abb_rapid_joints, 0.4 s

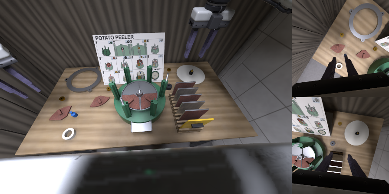R joints 105 36 -92 71 -81 100 -146, 555 -253 258, 0 0 -100, 2 -100 0, 62. L joints 106 80 -94 100 96 -101 65, 404 453 212, -1 -1 -100, 69 -73 0, 35. Torso joints 331. Base. Head -3 56. Camera 141 -4 528, 56 -3 -83, -5 -100 0
T_ROB_R: MoveAbsJ [104.9,36.3,-92.4,71.1,-80.6,99.8,-145.7], vmax, fine, tool0;
T_ROB_R: g_MoveTo 61.6;
T_ROB_L: MoveAbsJ [105.9,79.6,-94.3,100.2,95.5,-100.7,64.5], vmax, fine, tool0;
T_ROB_L: g_MoveTo 34.5;
Set_torso [330.7];
Set_base [0.0,0.0,0.0];
Set_head [-3.0,56.0];

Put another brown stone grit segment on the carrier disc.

T_ROB_L: MoveAbsJ [95.7,82.3,-98.3,99.6,90.4,-87.3,60.6], vmax, fine, tool0;
Set_base [-0.1,0.0,0.0];
Set_head [-2.9,55.9];
